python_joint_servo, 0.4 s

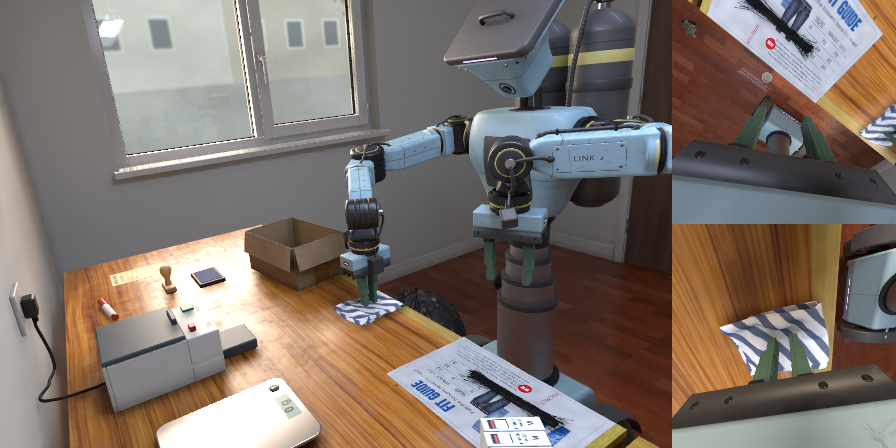R joints 84 11 -99 68 -92 79 -38, 522 -43 25, 0 0 -100, -100 -10 0, 16. L joints 104 55 -101 108 98 -89 76, 428 272 161, -1 0 -100, 41 -91 -1, 50. Torso joints 181. Camera 1046 757 510, -47 -83 -30, -85 52 -9
right.servo_j([1.469, 0.194, -1.722, 1.183, -1.597, 1.376, -0.670])
right.gripper.move(0.016)
left.servo_j([1.818, 0.961, -1.762, 1.878, 1.718, -1.551, 1.329])
left.gripper.move(0.050)
torso.move(0.181)

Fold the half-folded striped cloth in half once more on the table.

right.servo_j([1.454, 0.189, -1.728, 1.173, -1.607, 1.361, -0.681])
